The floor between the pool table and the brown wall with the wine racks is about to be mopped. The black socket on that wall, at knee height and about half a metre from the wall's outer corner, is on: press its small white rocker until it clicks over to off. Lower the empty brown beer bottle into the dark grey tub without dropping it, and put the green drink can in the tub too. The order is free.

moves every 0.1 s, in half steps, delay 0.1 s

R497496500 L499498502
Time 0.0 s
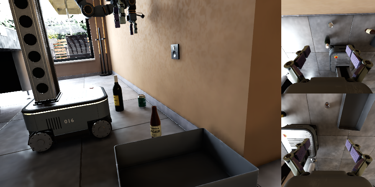C515 R479475444500600500530500405106e428382392 L488474600500600500530500405106e411429576

R497498500e500504500 L499500502
R497504500e499510502 L497506500
R498514499e497520500 L497514500e500516500
R498522499e499528502 L498524499e500524500
R498530499e500536500 L500532500e502532501
R499538502e499544502 L500540500e502540501
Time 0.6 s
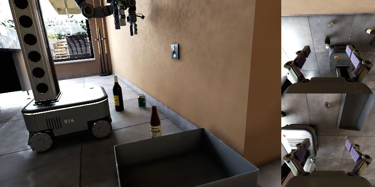C515 R479478444500600500530500405106e428384392 L488476600500600500530500405106e411431576

R499546502e493560502 L499548502e502548501
R497554500e482580503 L497554500e500552500
R497560500e473594509 L497560500e500550500
R497558500e477586507 L497558500e500550500
R497552500e490566503 L499552502e500550500
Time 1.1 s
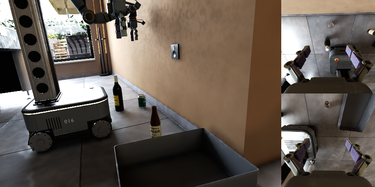C515 R479489444499600500530500405106e426398393 L488487600500600500530500405106e411442576

R500546500e500550500 L499548502e502550501
R498546499e503548500 L499546502e502550501
R500548500e499554502 L497548500e500550500
R497548500e496556502 L498550499e500550500
R497546500e497554500 L498550499e500550500
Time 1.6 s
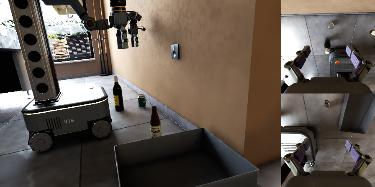C515 R479501444500600500530500405106e425411393 L488499600500600500530500405106e411453576

R497544500e500548500 L500546500e502548501
R498548499e496556502 L499548502e502548501
R500548500e496556502 L499548502e502548501
R500548500e499552502 L499548502e502550501
R499548502e500554500 L499550502e502552501
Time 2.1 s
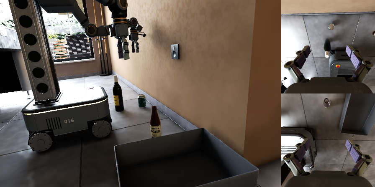C515 R479512444500600500530500405106e424423393 L488510600500600500530500405106e411464576

R497548500e503548500 L499548502e502552501
R497546500e503546500 L498548499e500552500
R498548499e497552500 L498550499e500550500
R497548500e496556502 L498550499e500550500
R500548500e499552502 L499548502e502550501
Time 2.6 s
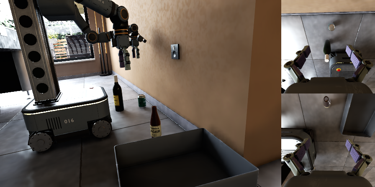C515 R479523444500600500530500405106e425434393 L488522600500600500530500405106e411475576

R499548502e500552500 L499548502e502550501
R498550499e499554502 L499550502e502552501
R497548500e500550500 L500550500e500550500
R498546499e500550500 L500548500e500550500
R499546502e499552502 L500548500e500550500
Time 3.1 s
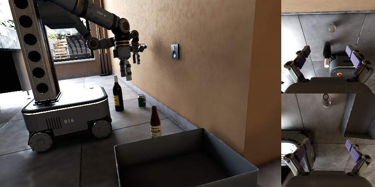C515 R479536444500600500530500405106e425447393 L488534600500600500530500405106e411489576

R500546500e500552500 L499548502e500550500
R500550500e497556500 L499550502e500550500
R498550499e499554502 L499550502e500552500
R498550499e500552500 L498550499e500552500
R497548500e500550500 L498550499e500552500
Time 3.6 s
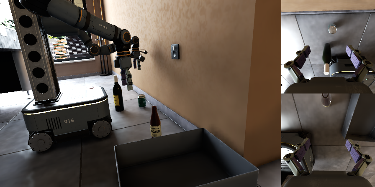C515 R479546444500600500530500405106e424457393 L488544601500600500530500405106e411498576

R499548502e499554502 L498550499e500550500
R499546502e500550500 L500548500e502550501
R500544500e507542498 L500546500e502550501
R498540499e519520495 L500540500e502550501
R498532499e526504493 L499534502e502546501
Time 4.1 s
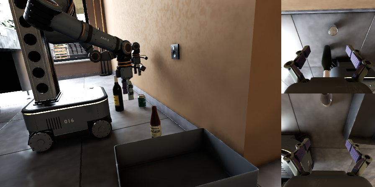C515 R479557444500600500530500405106e425467393 L488555600500600500530500405106e411509576

R500524500e519504495 L499524502e502534501
R499514502e508508499 L499514502
L500506500
hold
R498498499
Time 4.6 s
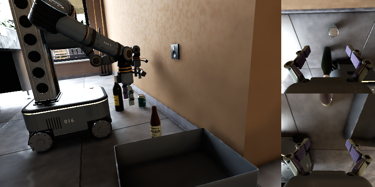C515 R479563444500600500530500405106e429469392 L488561600500600500530500405106e411516576

hold
hold
L500500500500514497500
L500502500501526496500
L497504500502538494500
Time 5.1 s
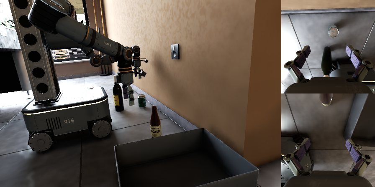C515 R479563444500600500530500405106e429469392 L488561600500600500529500404106e411516576

L497506500501540493500
L498508499500542490500
L498508499499542489500
L497512498500542487500
L498512499498540486500
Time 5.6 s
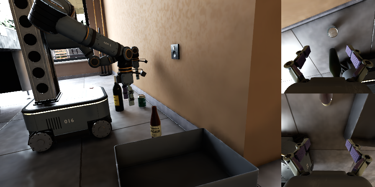C515 R479563444500600500530500405106e429469392 L488562600506600500499500400106e408518576

L498514499498540483500
L498516499495540483500
L500518497494540482500
L498520499494538482500
L500522497492538481500
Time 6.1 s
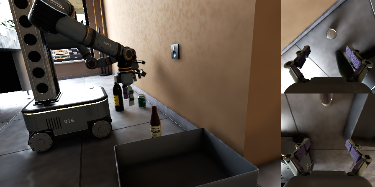C515 R479563444500600500530500405106e429469392 L487566600517598494467500405106e401520578

L497522498491536480500
L498524496486536479500
L497528498486534479500
L498530496485534478500
L498532496482534478500
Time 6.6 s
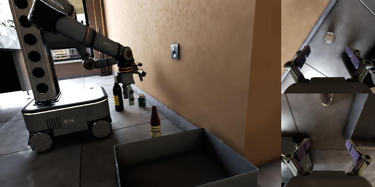C515 R479563444500600500530500405106e429469392 L487571599527594480442500419106e395521584

L497534495479532478500
L498536496477528477500
L498534496478522480500
L497528498481514482500
L498516499487508487500
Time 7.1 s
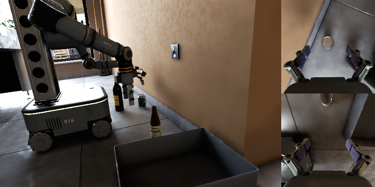C515 R479563444500600500530500405106e429469392 L487579598535584459424500435106e393519590

hold
hold
hold
hold
L502512497
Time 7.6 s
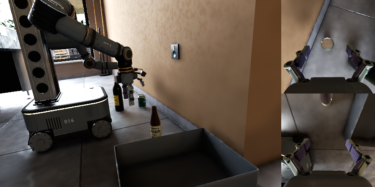C515 R479563444500600500530500405106e428469392 L487582598538580453422500437106e393519591

L506530492500500500485
L512552489500498500500
L514568486500496500500
L518576484
L518576484502496501500
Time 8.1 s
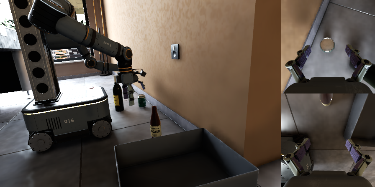C515 R479563444500600500530500405106e429469392 L489590596538579453423500437099e397518590

L516562487
L510546490
L504524495
L501510498501498498471
L500502500
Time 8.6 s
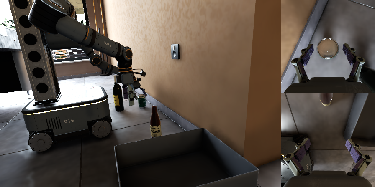C515 R479563444500600500530500405106e429469392 L492603593538580453423499436091e408515588

L501502498
L501502498
hold
hold
L500498500500500500496
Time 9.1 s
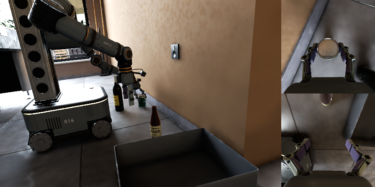C515 R479563444500600500530500405106e429469392 L492604593539580454424500435065e408515588

L500490500
L500478500
L500462500
L498450499
L498448499
